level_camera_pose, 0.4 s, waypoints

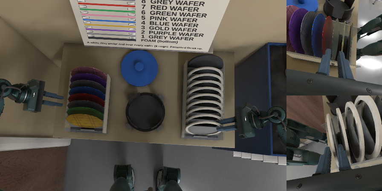R 300 996 55, -80 59 -13, 6 30 95, 16. L -323 950 147, 71 70 -8, -6 -5 -100, 16. Base. Camera 1957, 0 98 17, 100 0 0
R575749264420559487506530595016 L419737287571570492494495400016 B500500500

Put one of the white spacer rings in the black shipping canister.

R575749264420559487506530595000
